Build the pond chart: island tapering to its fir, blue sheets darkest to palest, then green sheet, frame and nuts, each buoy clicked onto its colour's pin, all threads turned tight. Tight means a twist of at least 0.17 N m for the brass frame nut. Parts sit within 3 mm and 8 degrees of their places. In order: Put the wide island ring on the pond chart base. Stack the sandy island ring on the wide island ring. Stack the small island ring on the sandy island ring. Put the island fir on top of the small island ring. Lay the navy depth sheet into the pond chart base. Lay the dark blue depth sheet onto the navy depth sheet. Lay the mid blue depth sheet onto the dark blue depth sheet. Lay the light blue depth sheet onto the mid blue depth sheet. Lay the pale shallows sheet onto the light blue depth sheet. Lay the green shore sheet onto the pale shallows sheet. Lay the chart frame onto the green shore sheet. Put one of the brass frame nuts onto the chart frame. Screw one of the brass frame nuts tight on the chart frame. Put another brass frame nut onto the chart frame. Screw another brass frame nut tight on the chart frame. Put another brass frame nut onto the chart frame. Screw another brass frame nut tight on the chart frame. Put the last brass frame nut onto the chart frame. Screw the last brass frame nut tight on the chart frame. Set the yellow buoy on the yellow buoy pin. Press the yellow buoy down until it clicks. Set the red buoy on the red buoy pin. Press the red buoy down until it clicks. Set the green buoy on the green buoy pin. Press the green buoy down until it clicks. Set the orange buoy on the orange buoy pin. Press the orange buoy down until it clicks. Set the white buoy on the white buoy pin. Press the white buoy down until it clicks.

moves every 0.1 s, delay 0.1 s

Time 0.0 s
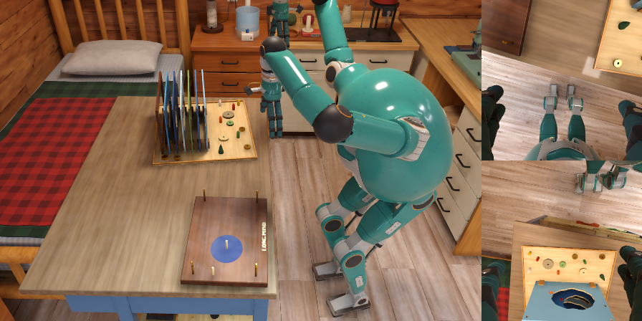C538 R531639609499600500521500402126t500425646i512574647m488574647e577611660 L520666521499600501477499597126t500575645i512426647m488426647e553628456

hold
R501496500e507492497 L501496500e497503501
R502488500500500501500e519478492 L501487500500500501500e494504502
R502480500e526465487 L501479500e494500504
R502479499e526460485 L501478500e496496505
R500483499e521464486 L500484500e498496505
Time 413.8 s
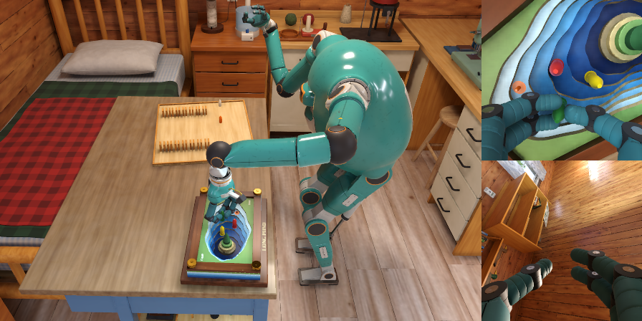C538 R508638688458445428587453485020t500480645i512518647m488518647e552725683 L484712460499600500437500423002t500511629i512492630m488491631e558642455

hold
hold
hold
L500499500
hold
L500499500m500503499
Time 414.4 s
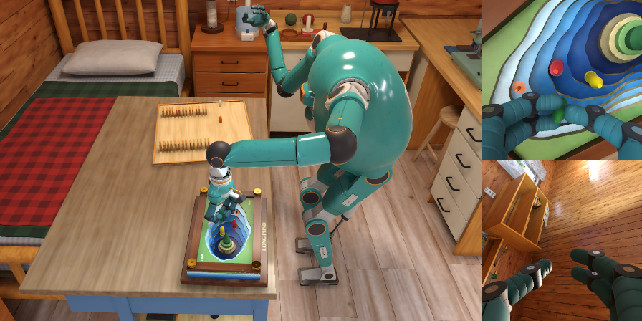C538 R508638688458445428587453485020t500480645i512518647m488518647e552725683 L484712460499600500437500423002t500511629i512492630m488492631e558642455

L500499500t500497499i500502499
hold
Lm500504498
Lt500497498
hold
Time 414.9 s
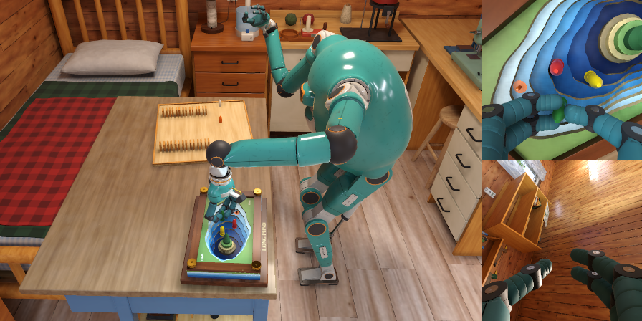C538 R508638688458445428587453485020t500480645i512518647m488518647e552725683 L484712460499600500437500423001t500510629i512493630m488492631e558642455

L500496500
L500492500
L500490500
L499491500
L499494500
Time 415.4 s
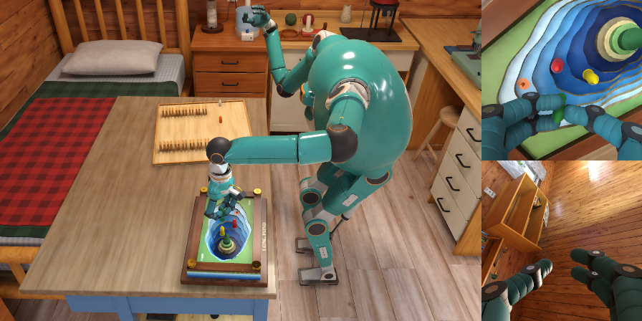C538 R508638688458445428587453485020t500480645i512518647m488518647e552725683 L484709460499600500437500423001t500510629i512493630m488492631e559641455

hold
hold
hold
L507494509500500499500
L514489517
L517488521
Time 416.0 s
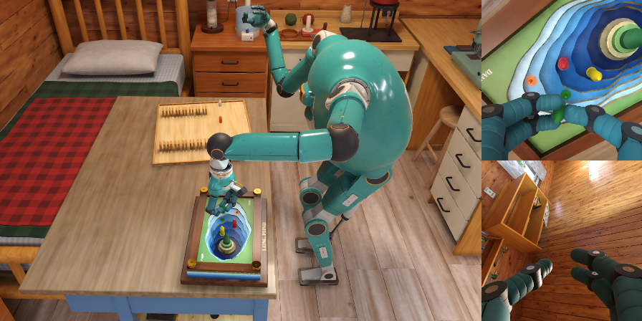C538 R508638688458445428587453485020t500480645i512518647m488518647e552725683 L486706463500600501437500423001t500510629i512493630m488492631e559640455

L516491520500500499500
R500500500 L509495512
hold
hold
L500501500
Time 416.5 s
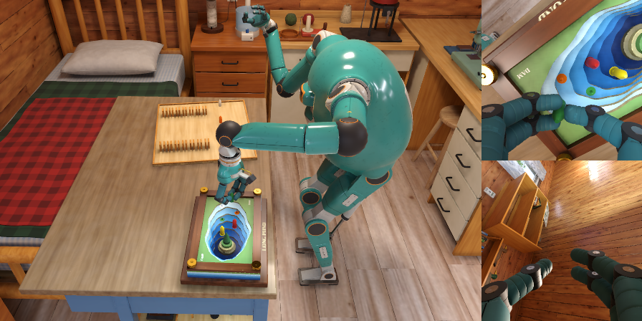C538 R508638688458445428587453485020t500480645i512518647m488518647e552725683 L491703469500600500437500423001t500510629i512493630m488492631e564636455

hold
L501502499
L502503498501500499500
L503504497
L503505497501500499500
L502504498
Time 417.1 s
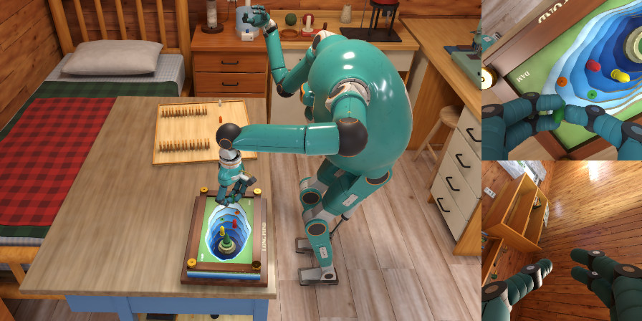C538 R508638688458445428587453485020t500480645i512518647m488518647e552725683 L492704469501600501437502423001t500510629i512493630m488492631e564636455

L502504498502500500500
L503504497502500499500
L503505497
L503505498501500499500
L503505498
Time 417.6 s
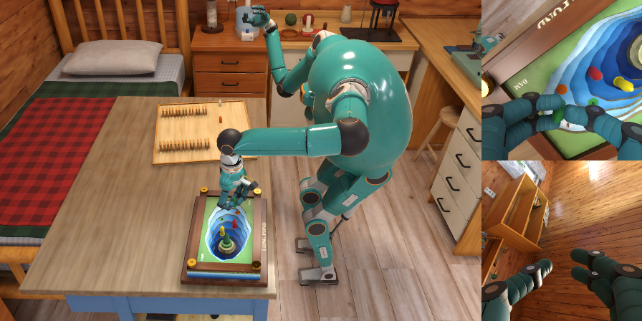C538 R508638688458445428587453485020t500480645i512518647m488518647e552725683 L493706467503600504437504423001t500510629i512493630m488492631e565636455

L503504497502500499500
L502504497
L501505498
L501506499
L501506499
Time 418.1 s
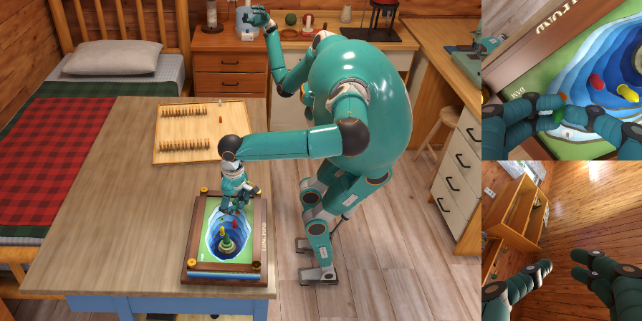C538 R508638688458445428587453485020t500480645i512518647m488518647e552725683 L495709466504600506437507423001t500510629i512493630m488492631e565636455

L501506500
L500506500
L500505500
hold
hold
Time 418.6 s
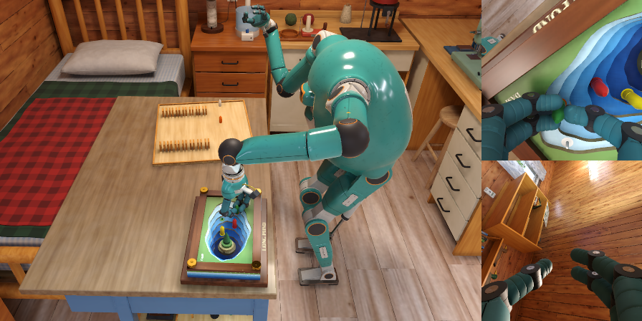C538 R508638688458445428587453485020t500480645i512518647m488518647e552725683 L495712466504600506437507423000t500510629i512493630m488492630e565637455

Lt500497499i500503499
Lt500499499i500501499m500501499
Lt500503500i500496500m500497500
L500502500t500506501i500492501m500493500
Lt500506501i500492501m500493500
Li500494501m500494501
Li500497500
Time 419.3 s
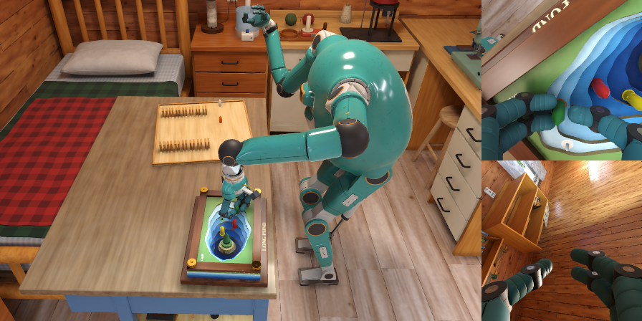C538 R508638688458445428587453485020t500480645i512518647m488518647e552725683 L495712466504600506437507423012t500515629i512486630m488486630e565637455

Lm500499500
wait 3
Li500499501
L501499500
L501493500
L501486500
L502483502498500502500
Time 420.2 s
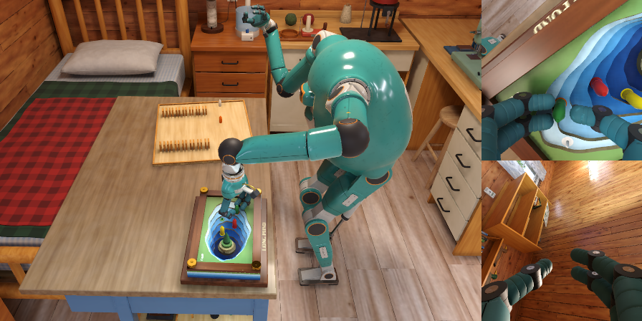C538 R508638688458445428587453485020t500480645i512518647m488518647e552725683 L495711466504600506437507423015t500517629i512485631m488484630e565637455

L503484505495500504500
L503490505495500504500
L501496502
hold
Lt500497500i500503500m500502500
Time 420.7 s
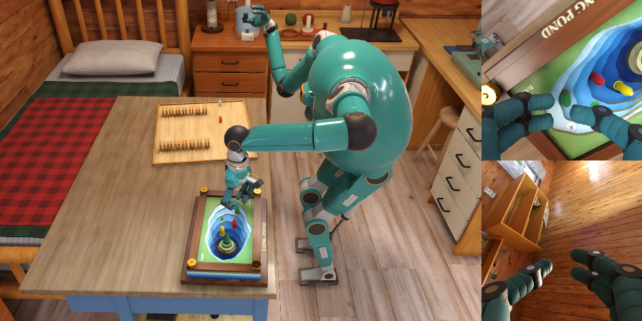C538 R508638688458445428587453485020t500480645i512518647m488518647e552725683 L496705468499600500437500423015t500517629i512485631m488484630e569632455

Lt500495500i500505500m500505500
Li500505500
Lt500496500i500505500m500505500
Lt500497500i500505500m500505500
Lt500497500i500505500m500505500
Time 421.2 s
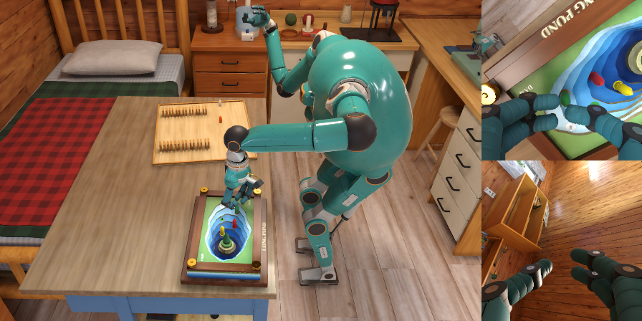C538 R508638688458445428587453485020t500480645i512518647m488518647e552725683 L496705467499600500437500423004t500511629i512490631m488490630e568633455

Lt500496500i500505500m500505500
Lt500496500m500504500
Lt500498500i500501500m500500501
L500503500t500498498i500503498m500503499
L500507500t500493495i500507496m500507496
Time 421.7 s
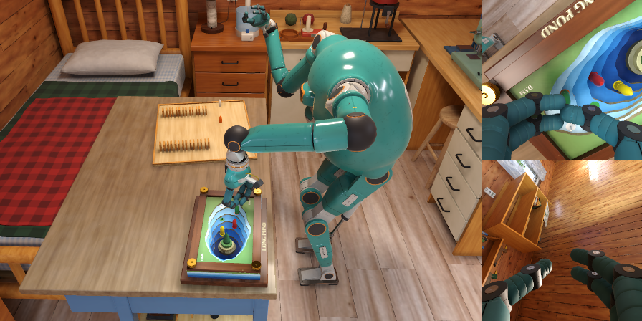C538 R508638688458445428587453485020t500480645i512518647m488518647e552725683 L496705467499600500437500423000t500507629i512495631m488495631e568633455

L500509500t500488491i500511493m500511493
L500509500t500488492m500510494
L501511500i500509494m500509494
L501514501
L502514501t500492496i500508496m500507496
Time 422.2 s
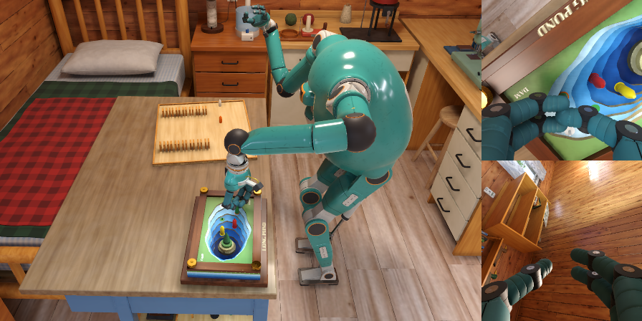C538 R508638688458444428587453485020t500480645i512518647m488518647e552725683 L495708467498600500437499423000t500503624i512499628m488499628e568633455

Li500507496
Lt500493497
Li500506497m500506497
Lt500493497
L502508502t500494497i500505497m500505497
L502502502
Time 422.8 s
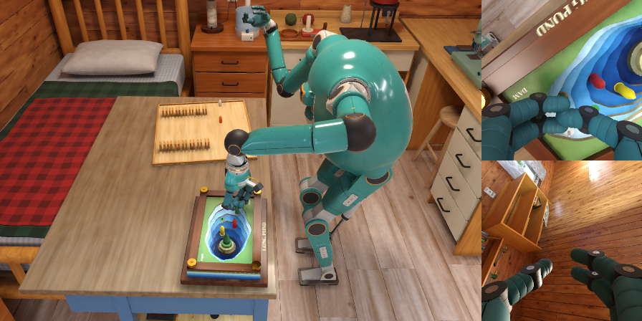C538 R508638688458444428587453485020t500480645i512518647m488518647e552725683 L495708467498600500437498423000t500503623i512500627m488500627e568633455

L502498501
L501493500t500494497i500504498m500504498
L499492500t500498498i500500499m500500499
L498493498t500507502i500491502m500491502
L498495497t500515504i500484503m500484503
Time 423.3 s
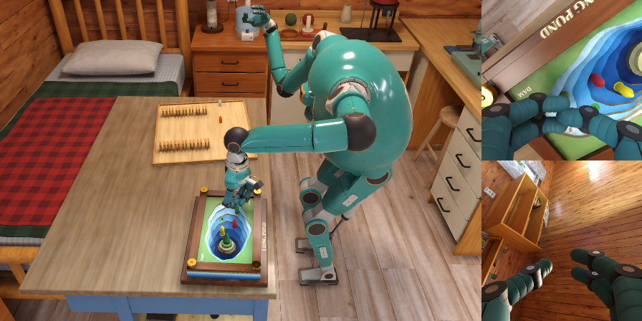C538 R508638688458445428587453485020t500480645i512518647m488518647e552725683 L496706467499600500437500423000t500504624i512499627m488499627e568633455

L497496497t500516505i500483504m500483504
L498498499t500510503i500489502m500489502
Li500496501m500496501
Lt500500501
Lt500499500i500501500m500501500
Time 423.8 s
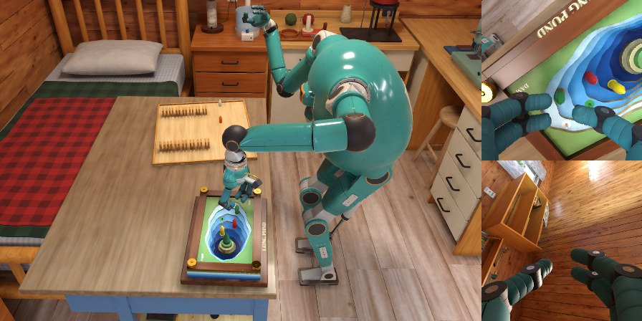C538 R508638688458445428587453485020t500480645i512518647m488518647e552725683 L495704466499600500437500423021t500519629i512482631m488482631e568633455

hold
Lt500499500i500501500m500502500
Lt500499500i500501500
Lt500499500i500501500
Lt500499500i500501500
L500503500t500499500i500501500m500501500
L500507500500500499500i500501500
L501511500t500499500
L500513499
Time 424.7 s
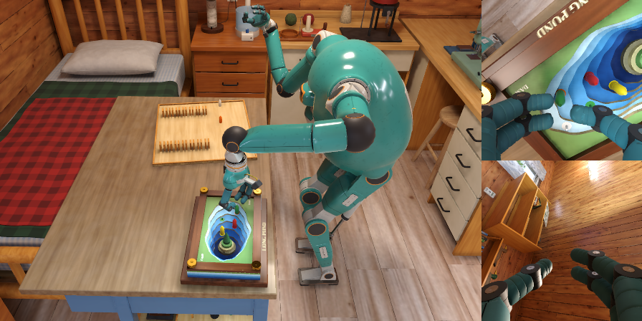C538 R508638688458445428587453485020t500480645i512518647m488518647e552725683 L495705466500600500437500423016t500517629i512484631m488484631e567633455

L500513500
L500512500
L501508500
hold
L500501500
